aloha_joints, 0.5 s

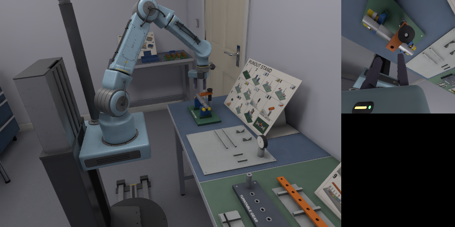R joints -43 34 -30 106 9 54 116, 518 178 170, 0 0 -100, 77 -63 0, 37. Torso joints 537. Base. Camera 165 -891 611, 13 88 -46, 98 -19 -8
[-0.751, 0.591, -0.527, 1.850, 0.151, 0.936, 2.026, 0.51, 0.537, 0.000, 0.000, 0.000]

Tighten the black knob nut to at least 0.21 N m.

[-0.610, 0.562, -0.336, 1.831, 0.012, 0.915, 1.482, 0.51, 0.537, 0.000, 0.000, 0.000]
